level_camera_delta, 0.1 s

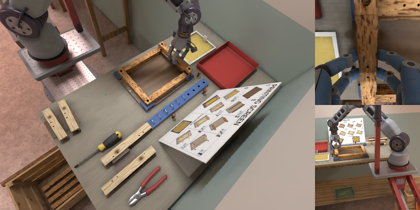R 162 618 574, 0 100 0, -75 0 -66, 23, tips 19 -19 145, 18 20 146, -18 20 146, -18 -19 146. Base. Camera 1505, 9 90 43, 100 -10 0

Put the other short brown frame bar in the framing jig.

R500506500500500500485t500532483i500455470m500454470r500546470 B500500500
